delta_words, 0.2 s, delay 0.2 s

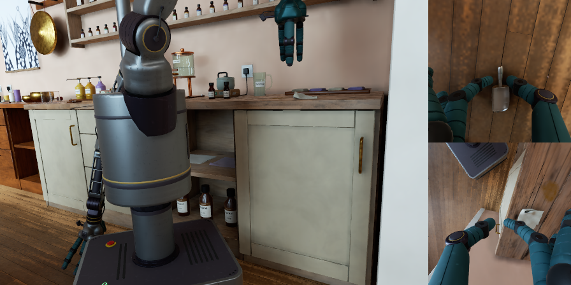R 319 -82 1274, -1 100 0, 28 0 96, 21, tips 0 -26 232, 37 163 208, 0 23 235, -37 156 213. L -769 956 1577, -22 97 9, 37 -1 93, 35, tips 0 33 232, 37 -164 206, 0 -30 234, -37 -156 214. Camera 992, -1 20 98, 100 5 0

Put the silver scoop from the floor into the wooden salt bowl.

R right 0 tipaway 0 open 1t500499500i500502499m500500500r500507493 L down 5 tipaway 0 open 1t500501500i500499500m500500500r500493493
